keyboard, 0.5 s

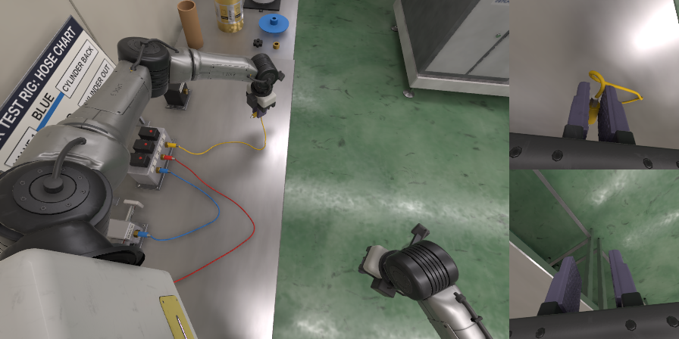R 272 591 33, 3 100 4, 84 0 -54, 34. L 18 680 565, -4 100 -3, 61 0 -79, 14. Base. Head 58 64. Camera 769, 0 90 44, 100 0 0

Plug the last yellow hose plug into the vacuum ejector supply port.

L> a53 w36 e7 x14
